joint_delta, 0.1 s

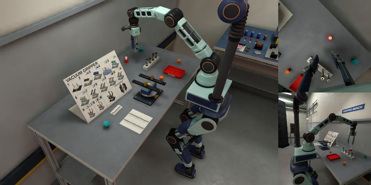R joints -3 45 -17 61 12 76 111, 645 -59 998, -1 0 -100, 84 -54 -1, 52. Torso joints 330. Base. Camera -215 1213 1857, 41 -64 -65, -84 -54 0

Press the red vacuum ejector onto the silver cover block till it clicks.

R517592528339495559427500 B500500500
